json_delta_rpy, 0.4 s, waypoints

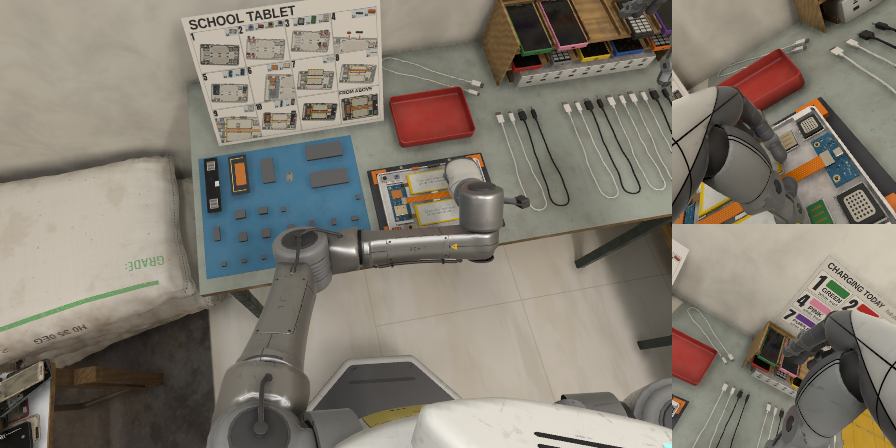R 592 -325 465, 0 0 -100, 100 0 0, 104, tips 9 -10 133, 25 112 135, 7 113 135, -11 113 131. L 584 -175 29, 7 -15 -99, -99 -9 -6, 8, tips 17 -33 122, 18 -68 124, 7 -47 80, -11 -43 71. Base. Camera 159 132 956, 36 -1 -93, -6 -100 -1

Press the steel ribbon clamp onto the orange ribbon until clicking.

{"right": {"position": {"x": -0.1, "y": 0.3, "z": 0.1}}, "left": {"position": {"x": -2.2, "y": 5.2, "z": 9.5}, "thumb": {"thumb_x": 0.2, "thumb_y": -0.1, "thumb_z": -0.1}, "index": {"index_x": -0.6, "index_y": -0.1, "index_z": -0.4}, "middle": {"middle_x": -0.9, "middle_y": 0.3, "middle_z": 0.1}, "ring": {"ring_x": 0.0, "ring_y": 0.0, "ring_z": 0.1}}, "base": {"forward": 0.0, "left": -0.1, "turn_left": 0.0}}
